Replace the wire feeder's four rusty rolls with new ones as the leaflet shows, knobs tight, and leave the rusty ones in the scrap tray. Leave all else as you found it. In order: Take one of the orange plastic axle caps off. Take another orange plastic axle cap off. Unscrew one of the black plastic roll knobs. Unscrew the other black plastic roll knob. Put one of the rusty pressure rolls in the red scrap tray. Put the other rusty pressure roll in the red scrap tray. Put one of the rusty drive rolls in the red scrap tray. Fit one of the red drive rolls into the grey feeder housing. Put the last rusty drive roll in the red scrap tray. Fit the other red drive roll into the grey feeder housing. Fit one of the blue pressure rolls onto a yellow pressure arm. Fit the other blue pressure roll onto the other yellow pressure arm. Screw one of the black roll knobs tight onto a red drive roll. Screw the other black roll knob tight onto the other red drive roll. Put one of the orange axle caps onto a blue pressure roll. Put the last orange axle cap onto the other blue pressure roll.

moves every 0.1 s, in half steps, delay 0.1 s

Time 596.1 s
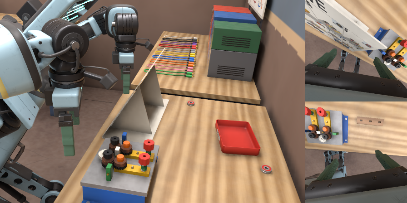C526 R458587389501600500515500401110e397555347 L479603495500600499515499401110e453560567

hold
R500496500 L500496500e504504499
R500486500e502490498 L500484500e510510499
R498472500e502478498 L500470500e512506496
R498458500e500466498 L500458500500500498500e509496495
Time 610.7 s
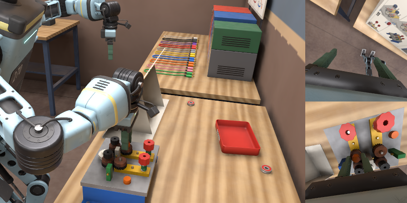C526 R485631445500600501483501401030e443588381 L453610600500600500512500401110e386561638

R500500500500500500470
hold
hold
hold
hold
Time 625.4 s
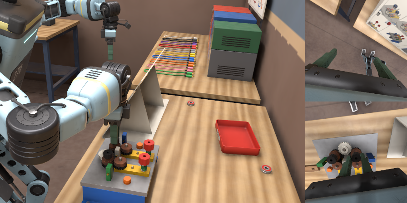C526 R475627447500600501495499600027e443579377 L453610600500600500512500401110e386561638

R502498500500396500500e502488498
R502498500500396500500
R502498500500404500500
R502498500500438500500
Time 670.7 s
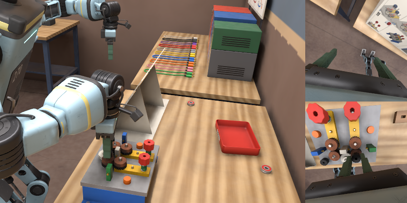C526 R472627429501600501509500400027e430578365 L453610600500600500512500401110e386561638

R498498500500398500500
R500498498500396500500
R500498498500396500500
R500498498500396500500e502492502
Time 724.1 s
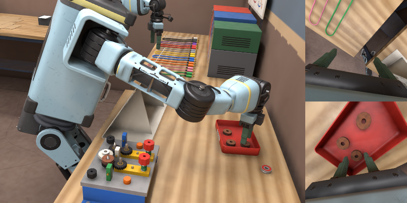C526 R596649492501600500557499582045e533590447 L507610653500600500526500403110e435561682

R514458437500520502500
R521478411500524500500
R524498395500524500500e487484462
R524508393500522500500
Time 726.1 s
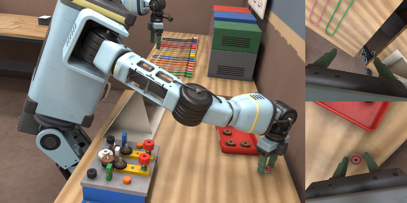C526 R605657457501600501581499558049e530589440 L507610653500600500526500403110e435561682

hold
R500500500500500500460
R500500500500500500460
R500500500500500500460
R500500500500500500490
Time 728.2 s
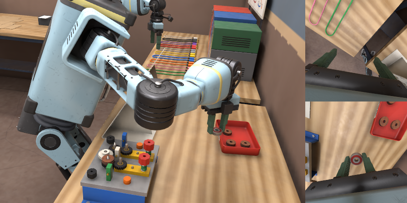C526 R554623462501600500593499537035e502572405 L507610653500600500526500403110e435561682

R454478506502510502500
R478490503500506502500
hold
hold
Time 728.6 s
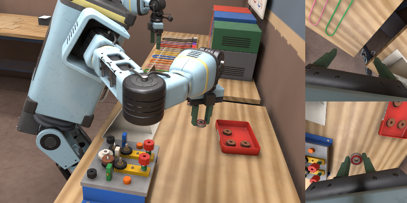C526 R543618463501600500595499530035e497568402 L507610653500600500526500403110e435561682

hold
B498500500
B492500500
B480501500
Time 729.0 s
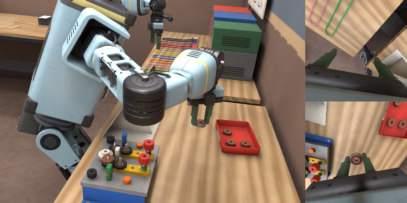C526 R543618463500600500595500530035e496568402 L507610653500600500526500403110e435561682

B468502500
B456502500
B447502500
B441503500
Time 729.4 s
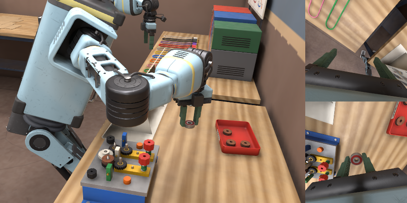C526 R531618461500600500595500530035e484568399 L495610651500600500526500403110e423561679

B438503500
B436503500
B437503500
B441502500
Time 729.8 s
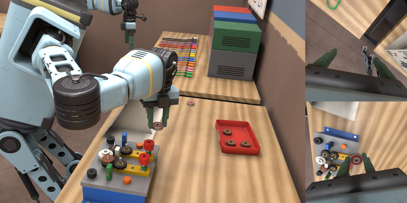C526 R504618455500600501595500530035e458568394 L468610645500600500526500403110e396561673

B447502500
B456502500
B467502500
B478501500
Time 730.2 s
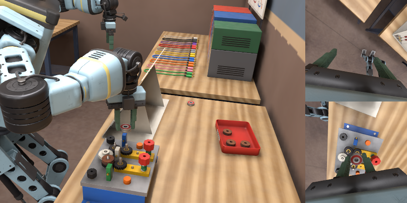C526 R481617449501600501595499530035e435568388 L444609640500600500526500403110e373561668

B490500500
hold
hold
hold
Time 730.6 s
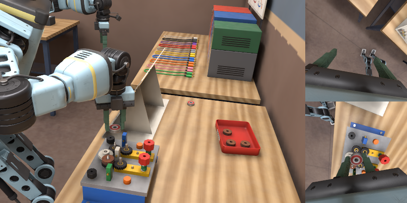C526 R475618448501600501595499530035e429568387 L439610638500600500526500403110e367561667

hold
hold
hold
hold
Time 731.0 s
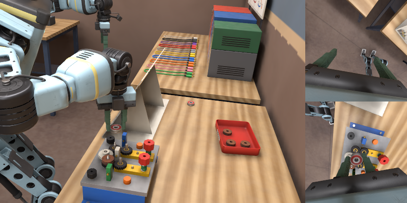C526 R476618448500600501595500530035e429568387 L439610639500600500526500403110e368561667

hold
hold
R496528498
R494554498
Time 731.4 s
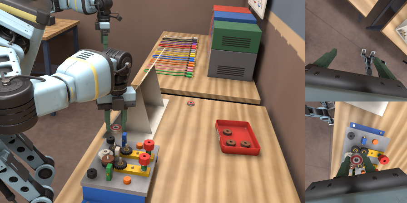C526 R476618448501600501595499530035e429568387 L439610639500600500526500403110e368561667

R494550498
R498532498
R500522500
R500518500
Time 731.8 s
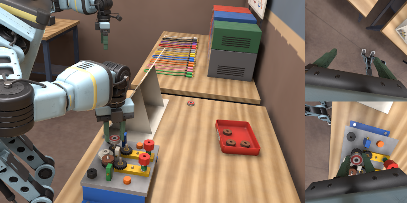C526 R475628448500600501595500530035e428569387 L439610639500600500526500403110e367561667

R500518500
R500520500
R500518500
R498514500
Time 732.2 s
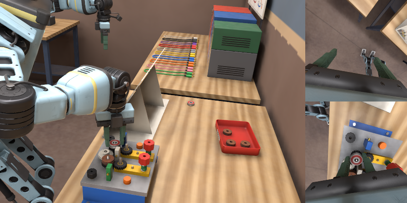C526 R475632448500600501595499530035e428570387 L439610639500600500526500403110e367561667

R498508500
hold
hold
R500502500500500500510
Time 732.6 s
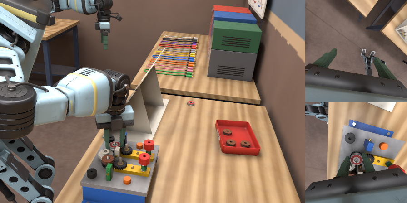C526 R475634448501600501595499530035e428571387 L439610639500600500526500403110e367561667

R500502500500500500507
hold
hold
R500498500
R500490500
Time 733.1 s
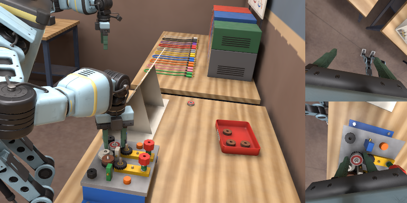C526 R475634448500600501595499530042e428571387 L439610639500600500526500403110e367561667

R500478500
R500464500
R500456496500506502500
R497452480500534500500
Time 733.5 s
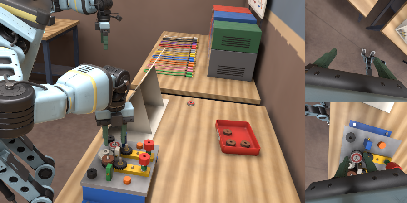C526 R475629448501600501595499530042e428570387 L439610639500600500526500403110e367561667

R495456460500566500500
R488474436500580500500
R485494420500582500500
R487516430500584502500
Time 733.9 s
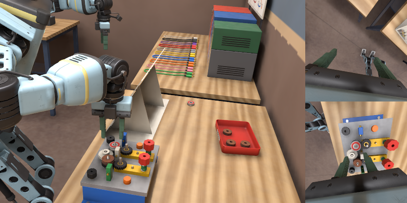C526 R473621440501600501599499489042e421563383 L439610639500600500526500403110e367561667

R492530452500578500500
R497538476500548500500
R500538494
R500534500
